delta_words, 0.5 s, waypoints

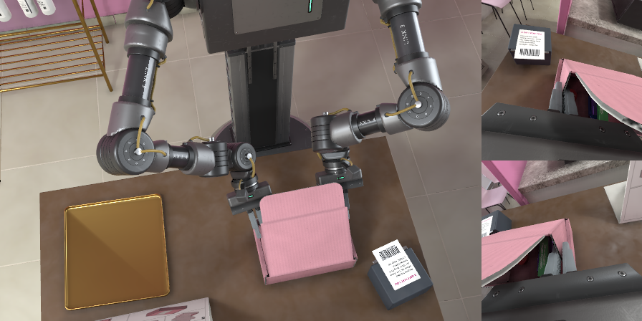R -4 1467 543, 27 63 -72, -95 8 -29, 6. L 210 1467 587, 14 64 -76, -98 0 -19, 2. Base. Camera 2391, -3 89 46, 100 4 0

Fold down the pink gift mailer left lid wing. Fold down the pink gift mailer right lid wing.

R left 3 up 2 away 6 tipaway 1 ccw 1 tipright 1 open 12 L right 2 down 2 near 1 tipaway 0 close 2
